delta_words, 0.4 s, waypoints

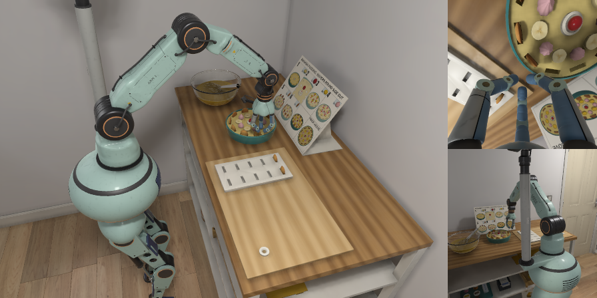R 158 817 1134, 0 100 3, 87 -1 49, 16, tips 0 -16 147, 14 8 147, -14 8 147. Base. Camera 921, 0 63 77, 100 0 0

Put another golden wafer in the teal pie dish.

R right 20 down 1 near 60 tipnear 1 cw 35 tipleft 1 open 1t500500500i500500500m500500500 B500500500
